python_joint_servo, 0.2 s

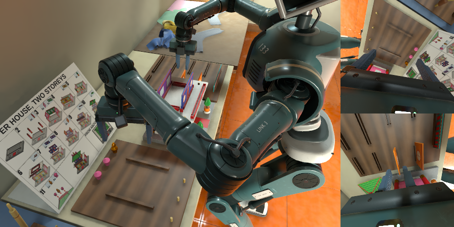R joints 94 47 -95 110 -88 87 -27, 431 -187 120, 0 0 -100, -100 1 0, 30. L joints 102 71 -84 98 -83 107 -49, 429 394 234, 0 0 -100, 98 21 0, 110. Torso joints 302. Base. Camera 170 835 749, 23 -72 -65, -95 -30 0
right.servo_j([1.641, 0.827, -1.652, 1.916, -1.533, 1.527, -0.478])
right.gripper.move(0.030)
left.servo_j([1.774, 1.231, -1.458, 1.711, -1.454, 1.864, -0.856])
left.gripper.move(0.110)
torso.move(0.302)
base.move(0.000, 0.000, 0.000)

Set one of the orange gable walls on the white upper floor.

right.servo_j([1.615, 0.835, -1.666, 1.917, -1.566, 1.502, -0.484])
